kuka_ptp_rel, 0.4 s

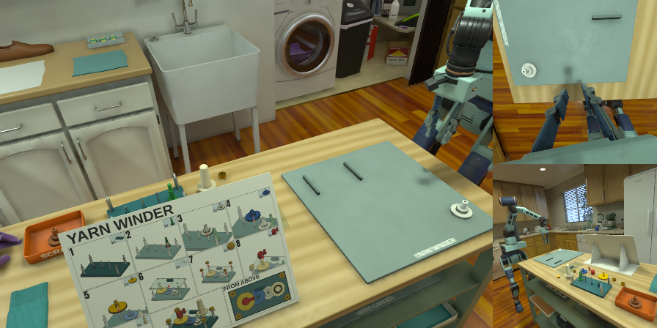R joints -14 34 19 89 -13 59 25, 508 245 162, 0 -1 -100, 20 -98 1, 34. Torso joints 380. Base. Camera 1321 816 740, -29 -74 -61, -91 41 -6

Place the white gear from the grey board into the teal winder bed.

PTP_REL {A1 -8.72, A2 11.11, A3 -0.21, A4 -15.26, A5 -2.38, A6 4.43, A7 2.56}
